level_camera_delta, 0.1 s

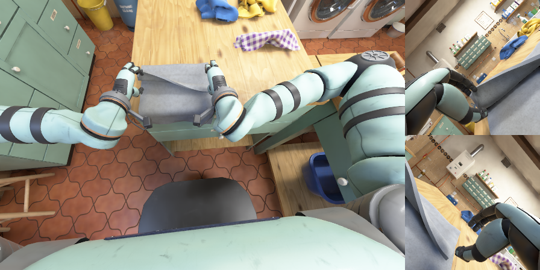R 31 344 313, -11 78 62, -12 -63 77, 41, tips 13 12 104, 18 66 105, 3 66 105. L -185 344 300, 3 77 64, -3 64 -77, 34, tips 13 -19 104, 18 -64 105, 3 -67 106. Base. Head -6 54. Camera 1220, 2 94 34, 100 -3 0

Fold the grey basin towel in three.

R499500501500500500501t500500500i500500500m500500500 L499500500500500500512t500505500i500491500m499496500 B500500500
